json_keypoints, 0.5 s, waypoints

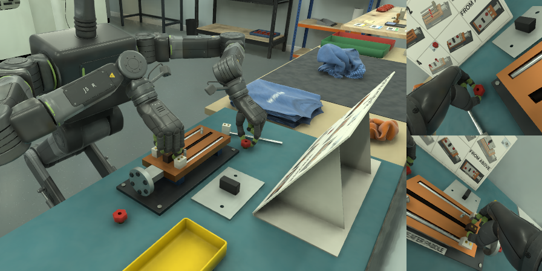R 499 -83 934, 0 0 -100, 100 5 0, 12, tips 15 27 124, 15 65 125, 7 44 74, -10 40 66, -21 39 59. L 559 190 869, 0 0 -100, -100 1 0, 8, tips 15 -30 124, 15 -62 125, 7 -45 62, -10 -43 56, -22 -42 51. Base. Camera 991 -547 1375, -55 67 -50, 76 65 2
{"right": {"points": [499.0, -82.5, 1053.8, 482.9, -83.4, 933.8, 515.0, -81.8, 933.8], "thumb": [15.3, 27.2, 123.8], "index": [15.2, 64.7, 125.4], "middle": [6.5, 43.9, 73.9], "ring": [-10.4, 40.0, 65.8], "little": [-21.5, 39.2, 59.0]}, "left": {"points": [559.1, 190.4, 989.1, 545.3, 190.6, 869.1, 573.4, 190.3, 869.2], "thumb": [14.7, -30.3, 123.7], "index": [15.3, -62.0, 124.9], "middle": [6.5, -44.8, 62.3], "ring": [-10.2, -42.7, 56.2], "little": [-22.1, -41.9, 51.0]}, "base": [0.0, 0.0, 0.000]}

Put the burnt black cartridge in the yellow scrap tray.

{"right": {"points": [498.7, -82.3, 1051.5, 487.5, -83.1, 931.5, 509.7, -81.9, 931.5], "thumb": [16.6, 39.8, 120.8], "index": [17.1, 52.4, 121.4], "middle": [6.6, 43.9, 73.0], "ring": [-10.1, 40.4, 64.6], "little": [-20.9, 39.2, 58.7]}, "left": {"points": [559.0, 190.7, 988.4, 548.9, 190.8, 868.4, 569.4, 190.5, 868.4], "thumb": [16.2, -38.3, 121.7], "index": [16.8, -53.5, 122.4], "middle": [6.5, -44.9, 62.3], "ring": [-10.6, -42.2, 55.8], "little": [-21.8, -42.0, 51.0]}}
